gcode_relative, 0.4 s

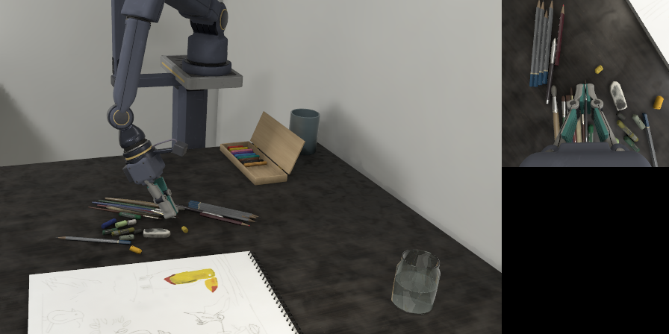R 477 -210 32, 28 40 -87, 82 -58 0, 2. Camera 1597 -556 643, -83 40 -39, 40 91 7

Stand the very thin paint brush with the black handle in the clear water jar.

G91 G1 X4.0 Y5.8 Z7.8 A0.2 B-0.3 C0.0 S0.2
